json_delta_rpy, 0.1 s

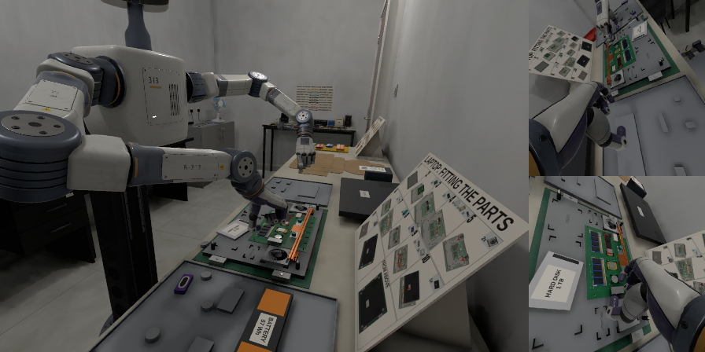R 498 -91 40, 0 -1 -100, 52 85 -1, 18, tips 17 23 106, 17 70 108, 6 43 74, -10 40 66, -21 39 59. L 495 323 91, 0 0 -100, -27 96 0, 34, tips 15 -13 109, 15 -80 110, 6 -44 75, -10 -40 66, -21 -39 60. Base. Camera 693 -665 380, -32 90 -30, 94 34 3

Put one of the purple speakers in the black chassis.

{"right": {"position": {"x": -9.5, "y": -17.5, "z": -0.2}, "rotation": {"roll": 0.0, "pitch": -0.2, "yaw": -3.9}}}
